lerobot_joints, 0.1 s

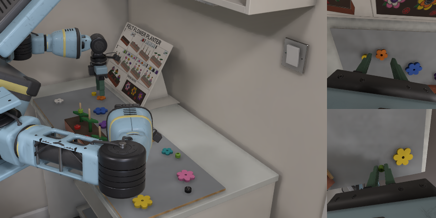R joints 131 74 -106 132 -92 83 -112, 381 -322 50, 0 0 -100, -17 -98 0, 17. L joints 121 28 -96 52 94 -85 3, 673 285 50, 0 0 -100, -35 -94 0, 54. Torso joints 353. Base. Camera -214 -1161 784, 59 68 -44, 76 -65 1
{"right_j1.pos": 130.8, "right_j2.pos": 73.9, "right_j3.pos": -106.4, "right_j4.pos": 131.9, "right_j5.pos": -92.5, "right_j6.pos": 83.2, "right_j7.pos": -112.3, "right_grip.pos": 15, "left_j1.pos": 120.9, "left_j2.pos": 28.1, "left_j3.pos": -96.1, "left_j4.pos": 52.2, "left_j5.pos": 93.9, "left_j6.pos": -85.3, "left_j7.pos": 3.3, "left_grip.pos": 49, "t1.pos": 353.2, "forward.pos": 0.0, "left.pos": 0.0, "turn_left.pos": 0.0}

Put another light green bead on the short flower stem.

{"right_j1.pos": 134.4, "right_j2.pos": 72.9, "right_j3.pos": -102.2, "right_j4.pos": 132.1, "right_j5.pos": -86.5, "right_j6.pos": 88.1, "right_j7.pos": -111.3, "right_grip.pos": 11, "left_j1.pos": 120.9, "left_j2.pos": 28.1, "left_j3.pos": -96.1, "left_j4.pos": 52.1, "left_j5.pos": 93.9, "left_j6.pos": -85.2, "left_j7.pos": 3.2, "left_grip.pos": 49, "t1.pos": 353.2, "forward.pos": 0.0, "left.pos": 0.2, "turn_left.pos": 0.0}
